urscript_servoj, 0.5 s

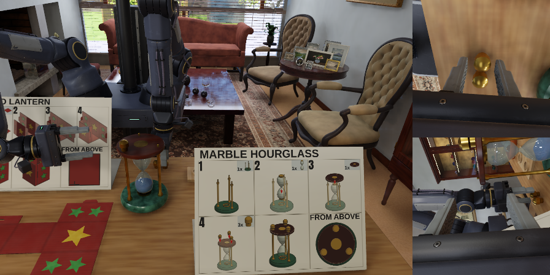R joints 15 67 9 83 51 81 -54, 474 -9 194, -29 96 0, 0 -1 -100, 70. L joints -19 53 -25 137 2 -7 91, 297 188 36, 0 0 -100, 100 0 0, 38. Torso joints 580. Base. Camera 1221 332 615, -89 0 -46, -2 100 3
servoj([0.2542, 1.1669, 0.1563, 1.4467, 0.8882, 1.4146, -0.9382]) # right
rq_move(93) # right
servoj([-0.3388, 0.9291, -0.4380, 2.3921, 0.0359, -0.1239, 1.5956]) # left
rq_move(168) # left
set_torso([0.580])
set_base([0.000, 0.000, 0.0000])

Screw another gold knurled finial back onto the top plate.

servoj([-0.2990, 0.9884, -0.4178, 2.3609, 0.0352, -0.1600, 1.5907]) # left
